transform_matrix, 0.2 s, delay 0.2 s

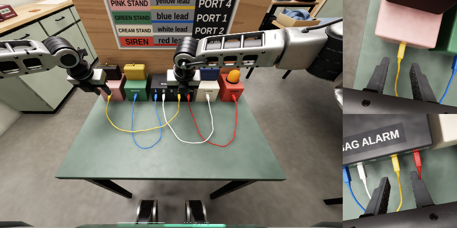R 519 -40 98, 35 0 -94, -1 -100 0, 34. L 524 288 98, 35 0 -94, -1 -100 0, 35. Base. Head 0 50. Camera 117 0 446, 64 0 -77, 0 -100 0
right matrix: 0.938 -0.009 0.346 0.519 -0.009 -1.000 -0.003 -0.040 0.346 0.000 -0.938 0.098; gripper: 0.034
left matrix: 0.938 -0.009 0.345 0.524 -0.009 -1.000 -0.001 0.288 0.345 -0.002 -0.938 0.098; gripper: 0.035
base: 0.000 0.000 0.000
head: 0.001 0.879

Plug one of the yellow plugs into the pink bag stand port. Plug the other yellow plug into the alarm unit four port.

right matrix: 0.940 -0.009 0.340 0.484 -0.009 -1.000 -0.001 -0.098 0.340 -0.002 -0.940 0.141; gripper: 0.055
left matrix: 0.938 -0.010 0.345 0.489 -0.010 -1.000 -0.001 0.303 0.345 -0.003 -0.938 0.139; gripper: 0.056
